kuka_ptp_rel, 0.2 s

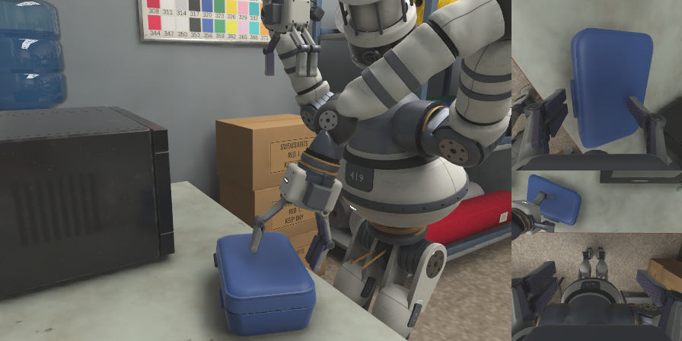R joints 169 12 73 80 -29 -102 64, 280 -29 358, 0 0 -100, 0 -100 0, 120. L joints 162 27 26 122 -69 -33 134, 412 168 77, 31 -11 -94, 88 -33 33, 96. Torso joints 418. Camera 744 643 380, -48 -83 -27, -86 50 0

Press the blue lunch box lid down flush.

L: PTP_REL {A1 2.38, A2 1.32, A3 -1.37, A4 3.26, A5 0.37, A6 -0.39, A7 -0.10}
